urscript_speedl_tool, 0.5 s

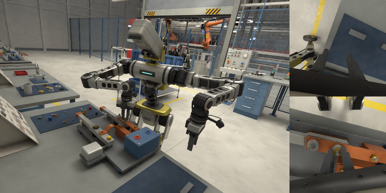R -74 479 896, 0 100 0, 95 0 -32, 19. L 256 421 594, 0 100 0, -58 0 -82, 45. Base. Camera 588, 3 34 94, 99 -10 0

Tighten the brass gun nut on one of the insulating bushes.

speedl(in_tool([-0.001, 0.001, 0.000, 0.00, 0.00, 0.38]), a=5) # right
rq_move(255) # right
speedl(in_tool([0.000, 0.000, 0.000, 0.00, 0.00, 0.00]), a=5) # left
rq_move(150) # left
set_base([0.000, 0.000, 0.000])
